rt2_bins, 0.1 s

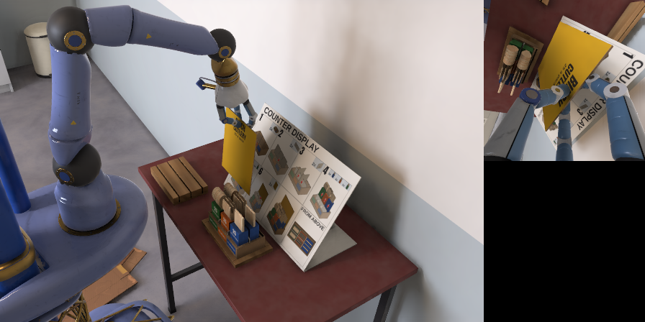R 458 -150 1105, 24 0 -97, 95 -22 23, 18, tips 0 0 143, 22 13 148, -22 13 147. Base. Camera -291 -928 1812, 55 56 -61, 72 -70 1

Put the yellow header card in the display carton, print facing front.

0 120 113 125 124 126 128 223 128 128 128 128 128 128 128 128 128 128 128 128
